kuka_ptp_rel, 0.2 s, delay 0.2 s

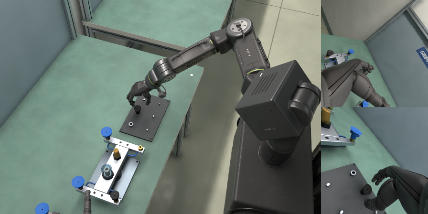R joints 88 80 -112 110 61 -34 33, 487 -355 893, 0 0 -100, 98 22 0, 42, tips 12 12 104, 20 66 105, 5 67 105, -9 34 56, -18 32 50. L joints 20 55 -15 142 27 -62 149, 501 178 1135, 63 -77 -6, -69 -60 41, 81, tips 13 10 103, 18 -89 104, 3 -89 105, -11 -90 102, -24 -88 86. Torso joints 739. Base. Camera 219 430 1942, 14 -59 -79, -97 -24 1

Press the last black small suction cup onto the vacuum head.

R: PTP_REL {A1 -0.82, A2 -0.73, A3 -0.66, A4 -0.75, A5 -1.76, A6 1.20, A7 1.70}
R: GRIP(42.1)
L: PTP_REL {A1 -0.09, A2 0.06, A3 0.09, A4 0.14, A5 -0.02, A6 -0.03, A7 0.07}
